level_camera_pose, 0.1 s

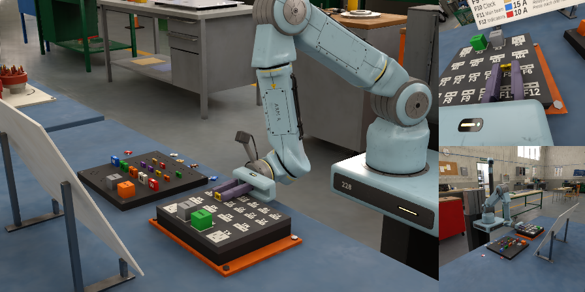R -10 481 1031, -79 7 -60, -60 0 80, 18. Base. Camera 537, -1 35 94, 100 2 0
R498620508421507440440500580018 B500500500

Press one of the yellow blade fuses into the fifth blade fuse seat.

R498620508421507440439500580028
